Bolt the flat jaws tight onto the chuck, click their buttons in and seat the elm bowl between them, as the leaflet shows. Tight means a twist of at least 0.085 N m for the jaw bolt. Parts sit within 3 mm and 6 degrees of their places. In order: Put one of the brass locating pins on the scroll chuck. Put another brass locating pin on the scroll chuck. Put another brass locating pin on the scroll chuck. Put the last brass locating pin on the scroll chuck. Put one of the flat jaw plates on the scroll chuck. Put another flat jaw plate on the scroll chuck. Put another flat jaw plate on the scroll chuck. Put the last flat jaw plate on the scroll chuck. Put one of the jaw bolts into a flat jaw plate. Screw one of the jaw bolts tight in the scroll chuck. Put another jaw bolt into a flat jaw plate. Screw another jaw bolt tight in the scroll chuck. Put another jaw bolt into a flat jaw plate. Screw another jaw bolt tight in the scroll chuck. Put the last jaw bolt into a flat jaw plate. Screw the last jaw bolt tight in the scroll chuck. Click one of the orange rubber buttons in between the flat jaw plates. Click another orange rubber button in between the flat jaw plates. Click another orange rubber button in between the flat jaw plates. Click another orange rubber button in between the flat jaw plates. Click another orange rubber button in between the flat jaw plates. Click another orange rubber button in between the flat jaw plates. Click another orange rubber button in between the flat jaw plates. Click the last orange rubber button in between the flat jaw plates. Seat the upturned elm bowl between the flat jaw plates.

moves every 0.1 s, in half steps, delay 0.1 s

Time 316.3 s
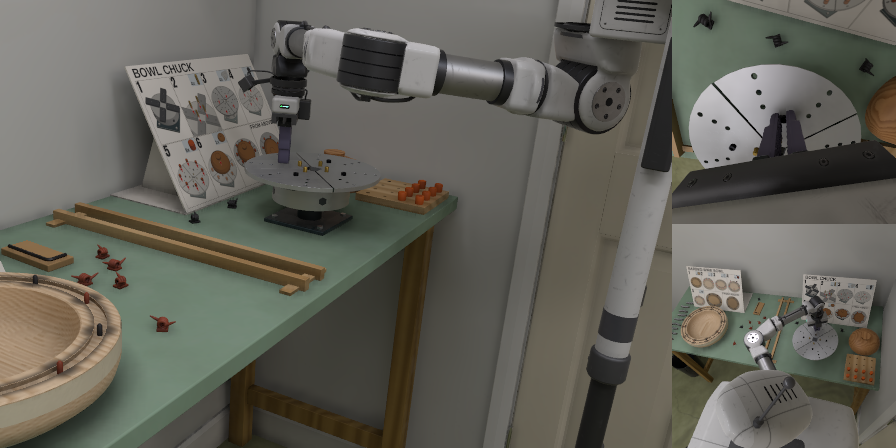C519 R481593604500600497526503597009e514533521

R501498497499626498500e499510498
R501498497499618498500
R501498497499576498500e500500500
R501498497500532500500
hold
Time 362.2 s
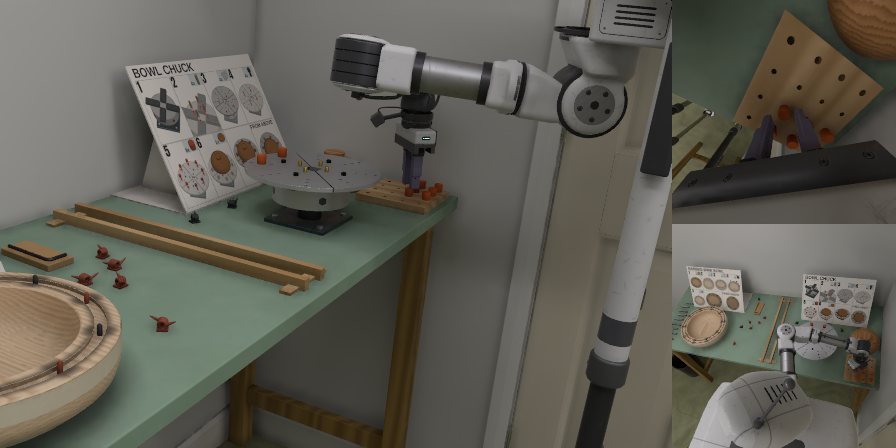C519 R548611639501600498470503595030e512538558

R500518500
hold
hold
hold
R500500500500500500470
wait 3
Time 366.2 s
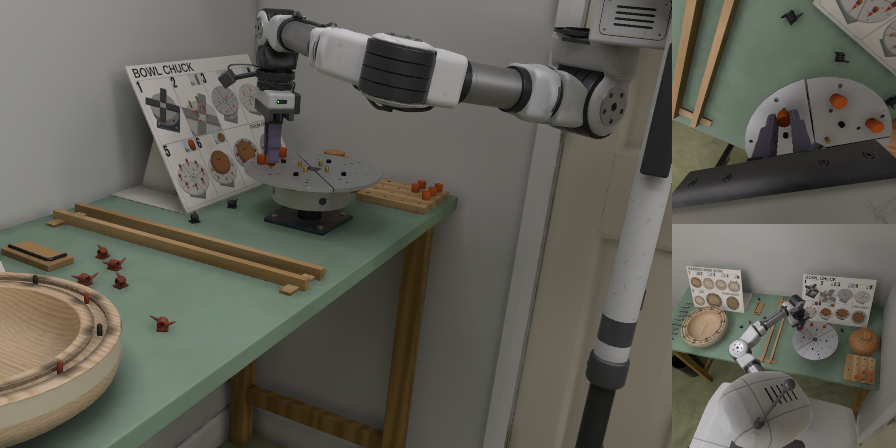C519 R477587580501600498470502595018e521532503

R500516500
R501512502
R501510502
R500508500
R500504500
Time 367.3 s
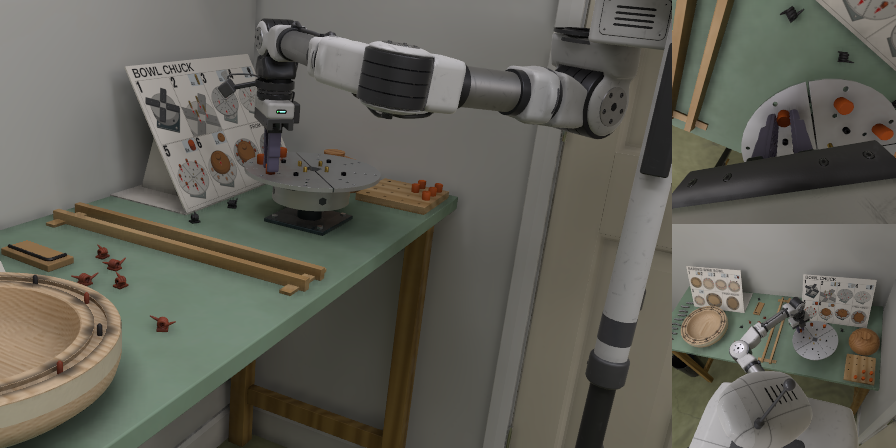C519 R477591580501600498470502595018e521535503

R500510500
hold
hold
R500504500
R500498500
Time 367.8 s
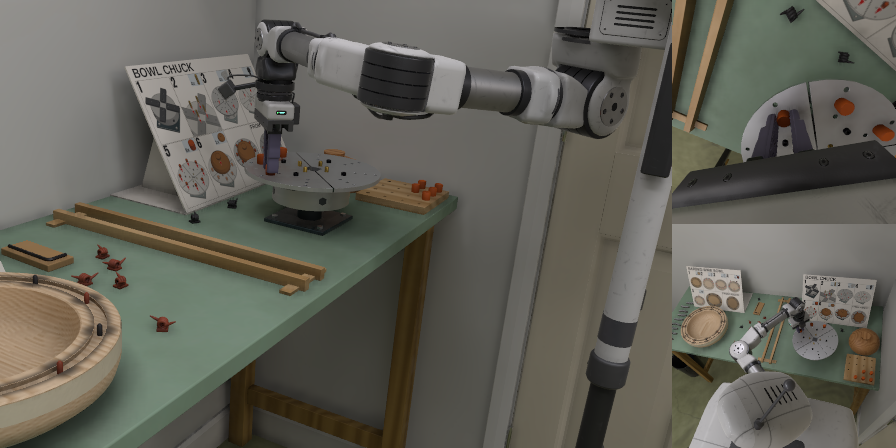C519 R477591580501600498470502595018e521535503

R500496500
hold
hold
R500496500500500500515
R500496500500500500512
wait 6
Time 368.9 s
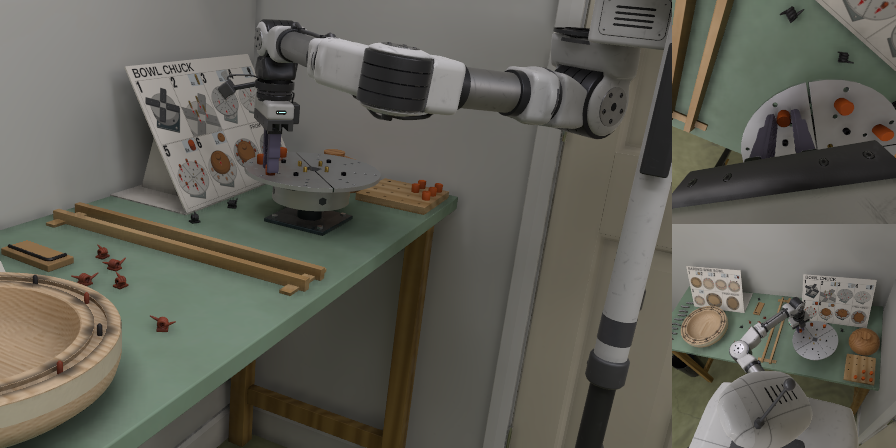C519 R477591580501600498470502595030e521535503

hold
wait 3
R506482503
R517468511e500478504
R546468530e499474507
R574484549e496482514
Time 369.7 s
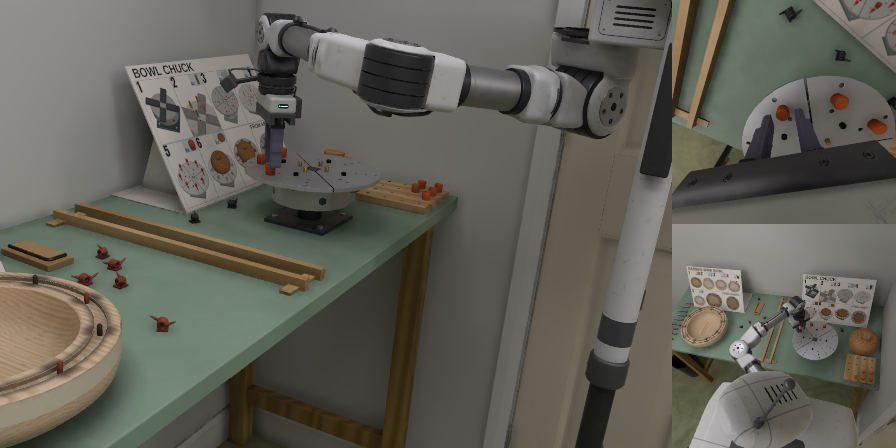C519 R479587581501600498470502595030e521532503

R589494559e491494521
R593500564e489492526
R596500564501500497500
R595500563
R595498563e483492545
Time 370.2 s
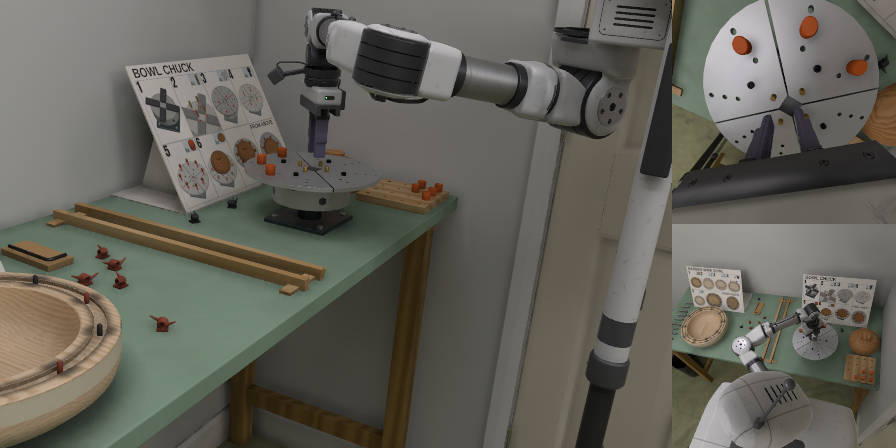C519 R502585597501600498470502595030e518530511

R595500563e483490552
R596500564e482490560
R596500564501500497500e483492570
R595500563e485490574
R595500563e487492577
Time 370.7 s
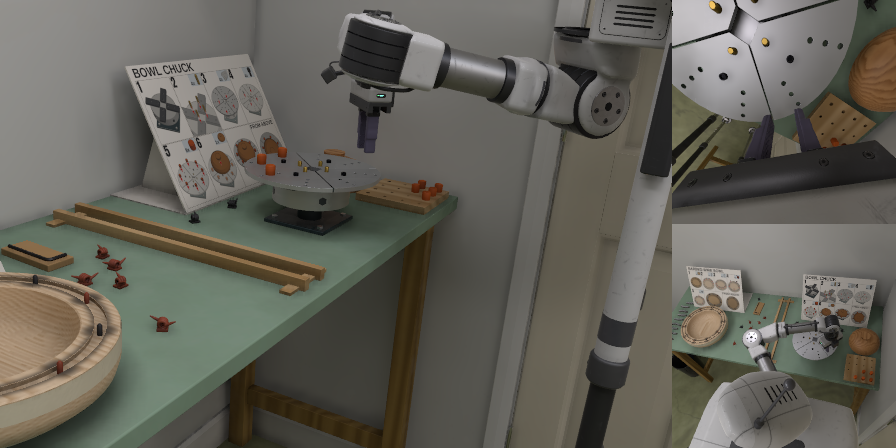C519 R526585613501600498470503595030e514527527

R595504563e490494587
R594510561499500498500e493496588
R590526558e496502590
R583544553e499516587
R566568542e499530571
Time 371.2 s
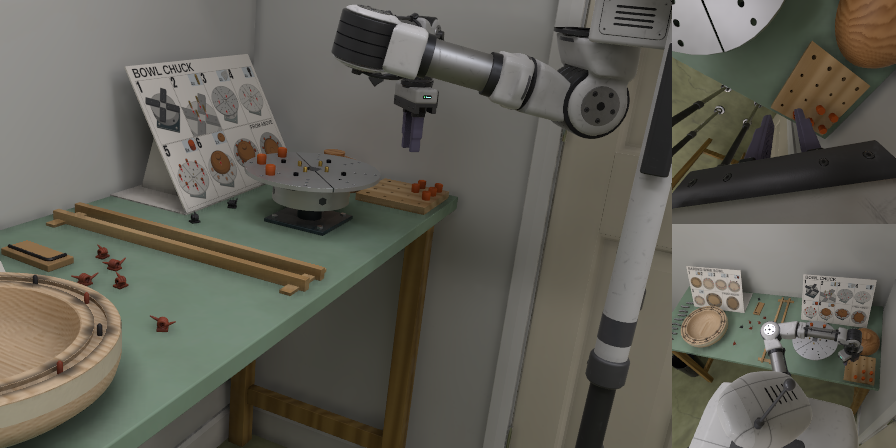C519 R549589629501600497470503595030e512527550

R546582530e500540555
R525578516e498538530
R508560507
R500534500
R500512500
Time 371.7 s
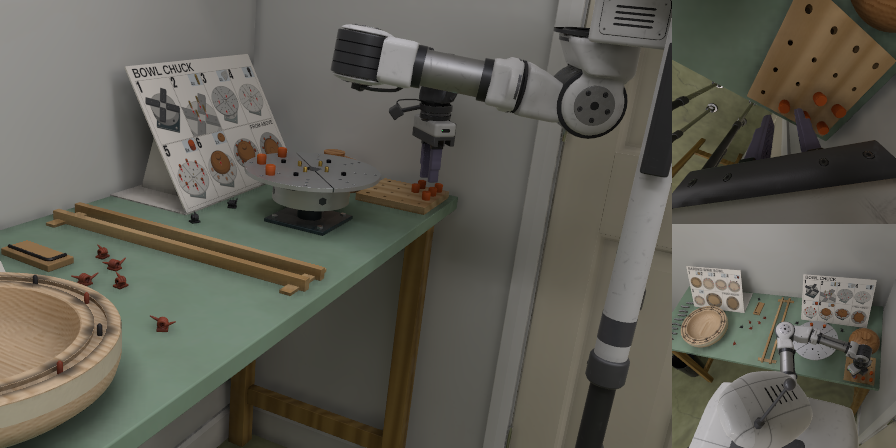C519 R557606634501600497470503595030e512535558

hold
hold
R498512501
R498524501
R500532500
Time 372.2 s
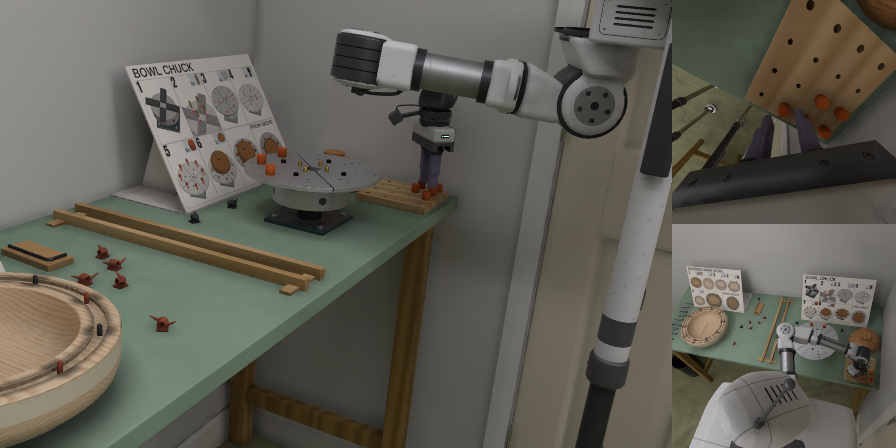C519 R557609634501600498470503595030e512537558

R500530500
R500520500
hold
hold
hold
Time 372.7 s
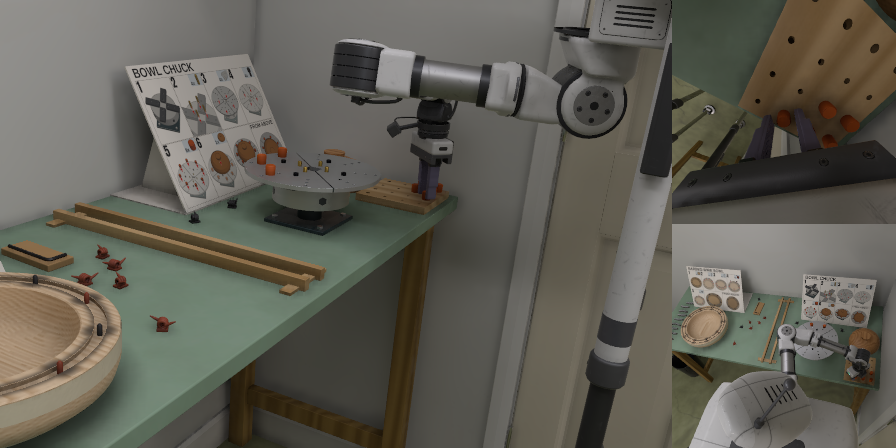C519 R557614634501600498470503595030e512539559

R500500500500500500470
hold
hold
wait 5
R500484500
R499464498e501478497
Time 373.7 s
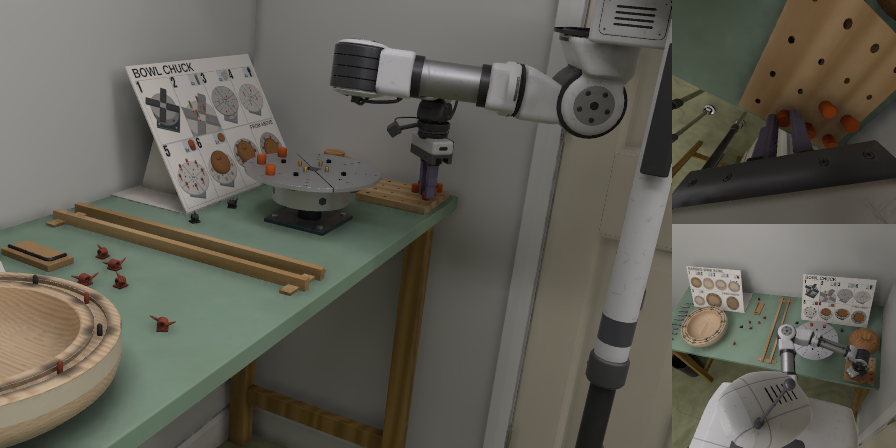C519 R557613634501600498470503595018e512539559

R496440497e501462488
R493422495e500458484
R484406483e502454470
R472398474e501446452
R456412456
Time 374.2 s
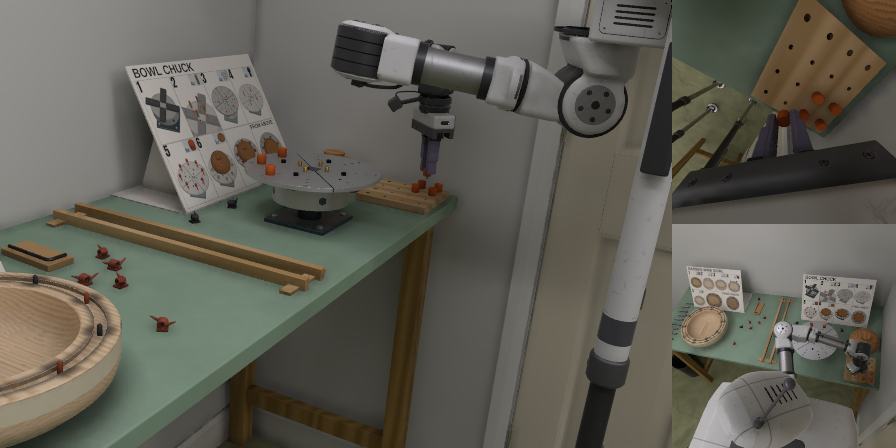C519 R555595632501600498470502595018e512528552

R439430442
R425458429
R419480421e509500393
R415494418e515502392
R415498418e519508397
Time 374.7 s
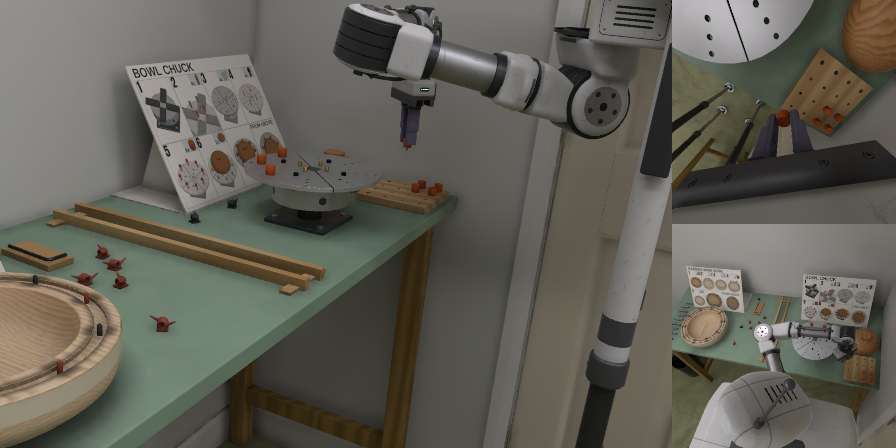C519 R538582615502600498470503595018e514525527

R415500418501500502500e525514403
R415500418e529514410
R415502418499500503500e531512418
R415502418e532512424
R415502418e532512433
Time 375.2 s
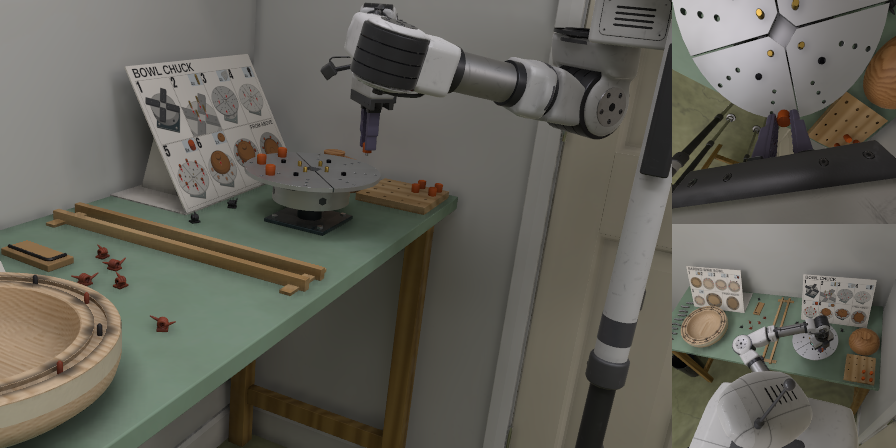C519 R517582594502600498470503595018e522529504

R417500417e533508439
R418502419e531510447
R424508425e526512459
R443520444499500503500
R466530466
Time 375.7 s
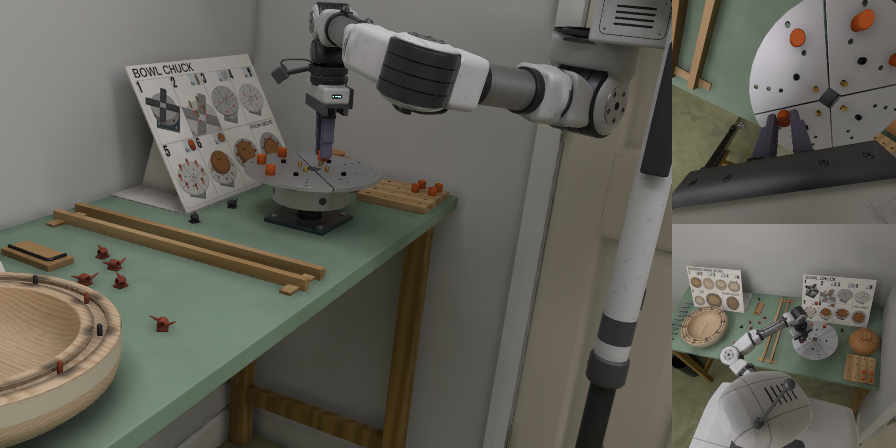C519 R497583574502600498470503595018e529532491

R483522486
R495510496
hold
hold
R500508500
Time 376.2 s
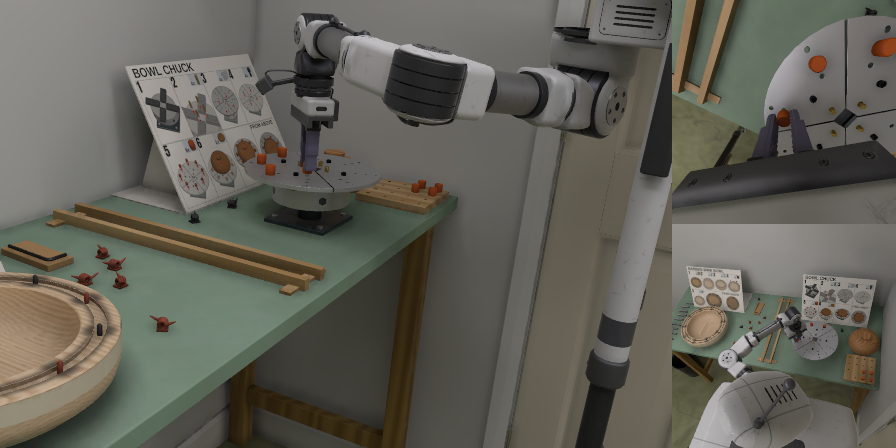C519 R494587571501600498470503595018e530534490

R500516500
R500516500
R500512500
R500510500
R501508502
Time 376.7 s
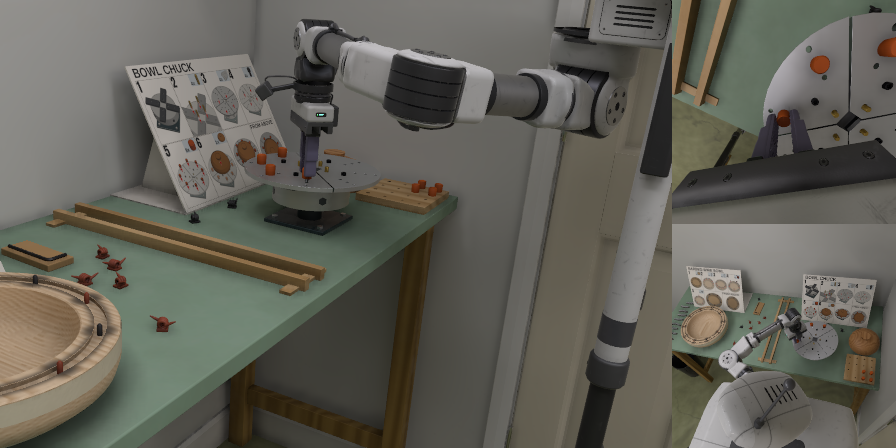C519 R494590571501600498470503595018e529536490

R501504502
R500502500
hold
hold
R500504500
R500508500
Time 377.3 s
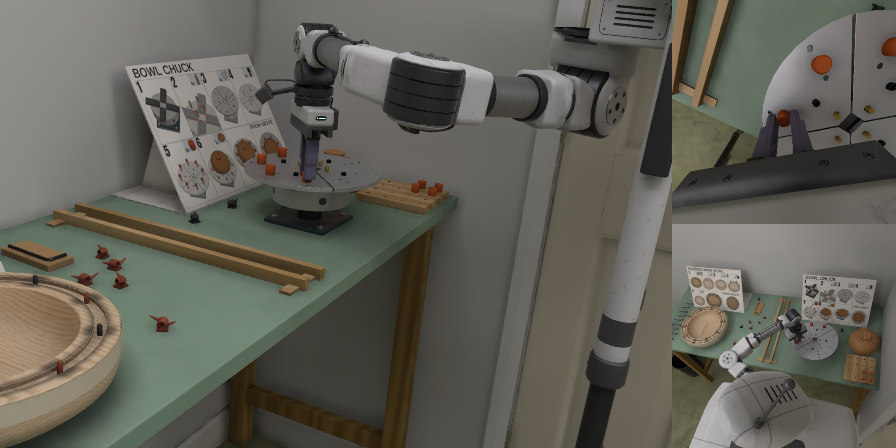C519 R494591571501600498470503595018e529536490

R500510500
R500510500
hold
R500512500
hold
hold
